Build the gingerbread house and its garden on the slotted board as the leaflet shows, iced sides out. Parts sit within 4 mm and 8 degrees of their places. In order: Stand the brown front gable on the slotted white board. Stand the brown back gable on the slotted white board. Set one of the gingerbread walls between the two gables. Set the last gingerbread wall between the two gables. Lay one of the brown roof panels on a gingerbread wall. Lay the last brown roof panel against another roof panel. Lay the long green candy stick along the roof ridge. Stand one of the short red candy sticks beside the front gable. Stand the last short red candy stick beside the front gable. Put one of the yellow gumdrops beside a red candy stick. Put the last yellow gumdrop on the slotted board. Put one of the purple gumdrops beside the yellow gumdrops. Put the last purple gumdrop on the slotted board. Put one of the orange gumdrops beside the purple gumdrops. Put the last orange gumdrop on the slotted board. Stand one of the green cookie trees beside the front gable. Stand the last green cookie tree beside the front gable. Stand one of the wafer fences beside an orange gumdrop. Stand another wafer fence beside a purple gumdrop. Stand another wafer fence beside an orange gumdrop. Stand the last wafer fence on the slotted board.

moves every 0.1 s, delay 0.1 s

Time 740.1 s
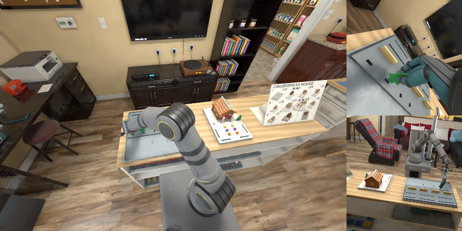C549 R449659358516598508482495598003t513533604i520549605m505548605e503566299

hold
hold
R511496502
R522491503
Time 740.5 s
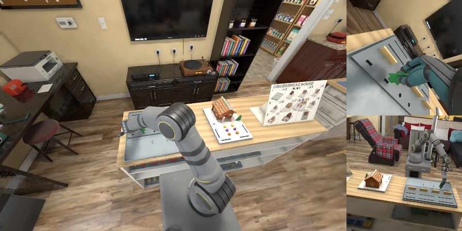C549 R449659358516598508482495598003t513533604i520548605m505547605e504565299

R540484505501499500500
R554479506
R568477508500499502500
R578476509498500505500
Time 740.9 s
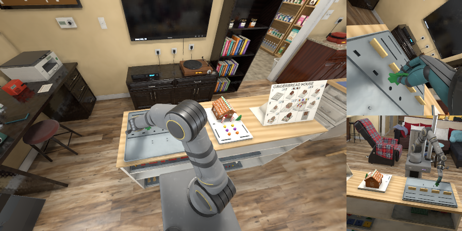C549 R464653360515598509481494598003t513533604i520548605m505547605e513558294

R583479509496500508500
R585483510494501510500
R582487510495501510500
R578491511496501509500
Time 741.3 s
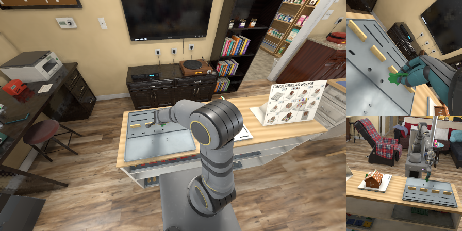C549 R486648363507600504482497598003t513533604i520548605m505547605e523552287

R569493511499501506500
R559495511502500504500
R550497510504500501500
R545498509505499500500
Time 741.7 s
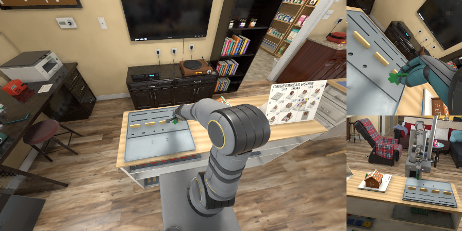C549 R507646366500600503483497598003t513533604i520548605m505547605e531549282

R548499510508498498500
R557501512513497495500
R564504515518496491500
R568507517522497488500
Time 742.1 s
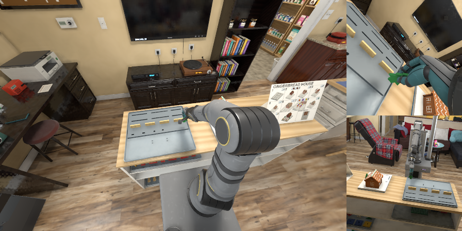C549 R523646369502599513480487597003t513533604i520548605m505547605e535549281

R569510517525497485500
R569512516526498484500e517511531
R570516510526499484500
R571519501524500485500
